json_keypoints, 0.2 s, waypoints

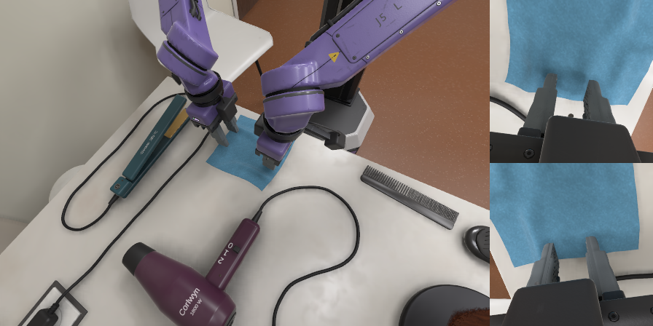R 622 -60 788, 0 13 -99, 100 0 0, 32. L 621 63 787, 0 -14 -99, -100 0 0, 32. Camera 830 180 1241, -32 -32 -89, -52 84 -12
{"right": {"points": [622.6, -76.0, 907.2, 596.1, -60.0, 788.3, 648.2, -59.7, 788.2]}, "left": {"points": [621.9, 79.6, 906.0, 595.6, 62.6, 787.3, 647.3, 62.9, 787.1]}}

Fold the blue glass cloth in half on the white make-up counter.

{"right": {"points": [622.5, -77.1, 893.0, 599.1, -60.3, 774.3, 645.2, -59.7, 774.2]}, "left": {"points": [620.9, 81.2, 890.0, 597.5, 64.2, 771.3, 643.3, 64.4, 771.1]}}
